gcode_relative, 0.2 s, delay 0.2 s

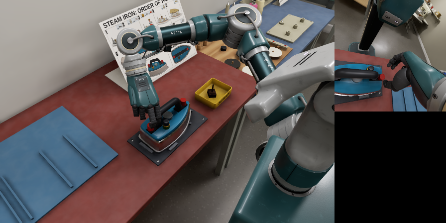R 439 -89 149, 0 0 -100, -83 56 0, 42, tips 15 19 125, 23 75 126, 7 76 125, -10 41 66, -21 39 59. Base. Camera 113 308 707, 38 -57 -72, -83 -56 0

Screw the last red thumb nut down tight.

G91 G1 X-1.3 Y2.3 Z34.0 A0.0 B0.2 C3.3 S41.8
